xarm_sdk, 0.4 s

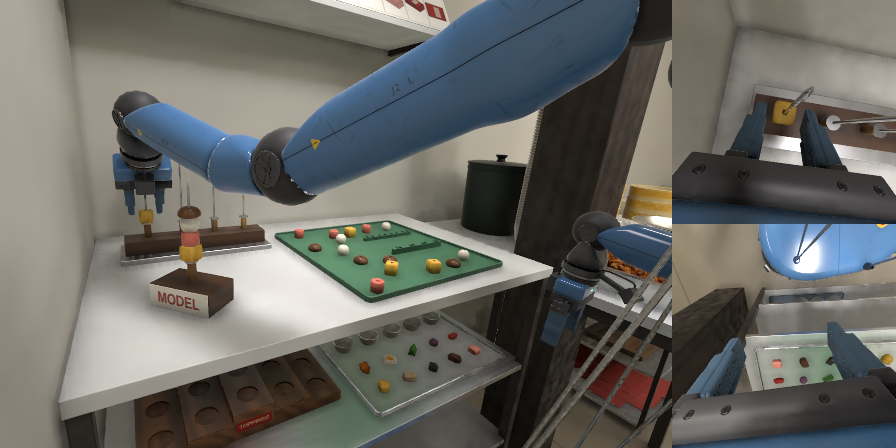R 192 -224 756, 7 0 -100, 0 100 0, 94. L 795 433 955, 57 -7 -82, -13 -99 0, 40. Camera -2 560 1129, 75 -61 -26, -62 -78 6
right.set_servo_cartesian([192.0, -224.2, 756.4, 180.0, 4.1, -179.8])
right.set_gripper_position(850)
left.set_servo_cartesian([794.9, 433.0, 954.8, -179.9, -35.1, -7.5])
left.set_gripper_position(365)

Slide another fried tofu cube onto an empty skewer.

right.set_servo_cartesian([191.7, -224.3, 756.6, 180.0, 4.1, -179.8])
left.set_servo_cartesian([753.3, 418.7, 998.0, -179.8, -35.2, -10.1])
